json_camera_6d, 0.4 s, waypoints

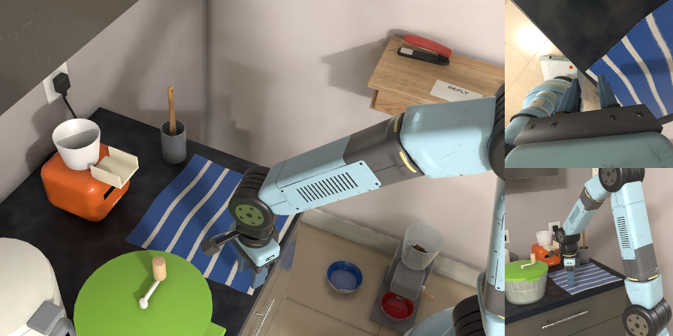R -2 205 1128, -5 70 72, -58 -61 55, 33. Camera 1024, 6 -69 -72
{"arm": {"position": [-0.002, 0.205, 1.128], "rotation": [-0.816, 0.382, -0.433, -0.575, -0.608, 0.548], "gripper": 0.033}}

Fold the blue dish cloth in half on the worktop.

{"arm": {"position": [0.036, 0.154, 1.183], "rotation": [-0.554, 0.576, -0.601, -0.831, -0.430, 0.353], "gripper": 0.033}}
